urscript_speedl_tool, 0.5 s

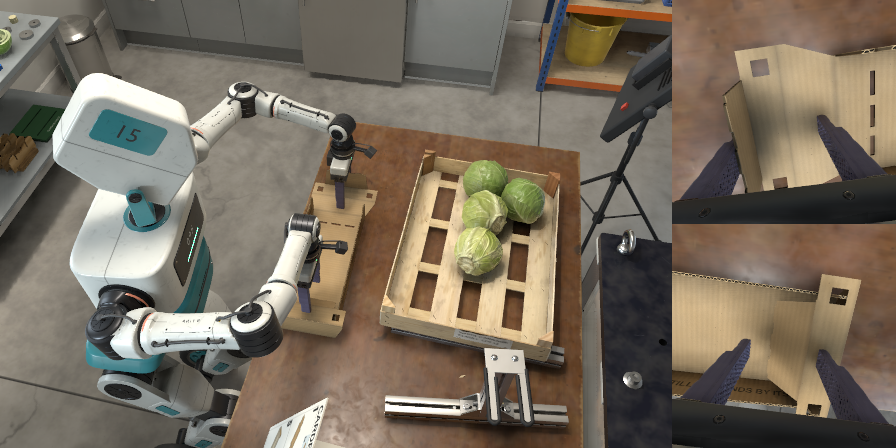R -111 1334 851, -1 100 -3, -22 -3 -97, 83. L -25 1396 1244, -1 100 -4, -21 -4 -98, 82. Base. Camera 2170, -3 78 63, 100 4 0

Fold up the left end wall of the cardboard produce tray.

speedl(in_tool([0.000, 0.000, 0.000, 0.00, 0.00, 0.00]), a=5) # right
rq_move(91) # right
speedl(in_tool([-0.003, 0.028, -0.065, 0.10, 0.01, -0.01]), a=5) # left
rq_move(92) # left
set_base([0.000, 0.000, 0.000])
